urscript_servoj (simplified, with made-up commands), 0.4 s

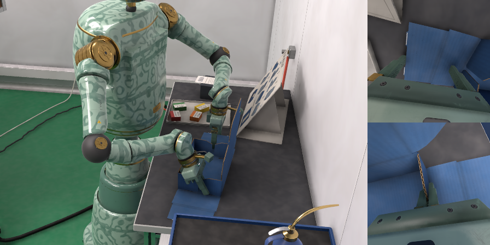R joints 37 47 -66 109 47 -76 75, 454 -207 869, 48 8 -87, 18 -98 1, 2. L joints 50 34 -79 109 84 -102 114, 361 118 872, 1 -6 -100, 19 -98 6, 110. Torso joints 414. Base. Camera 920 -1424 1912, -36 78 -51, 90 43 3
right: servoj([0.6432, 0.8121, -1.1458, 1.9082, 0.8175, -1.3278, 1.3026])
right: rq_move(249)
left: servoj([0.8812, 0.6010, -1.3747, 1.9010, 1.4647, -1.7716, 1.9970])
left: rq_move(0)
set_torso([0.414])
set_base([0.000, 0.000, 0.0000])

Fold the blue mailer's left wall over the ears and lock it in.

right: servoj([0.6284, 0.8053, -1.1524, 1.8917, 0.7775, -1.3054, 1.3025])
right: rq_move(255)
left: servoj([0.9351, 0.6060, -1.3469, 1.9675, 1.5442, -1.7927, 2.0416])
set_base([0.000, 0.000, 0.0001])
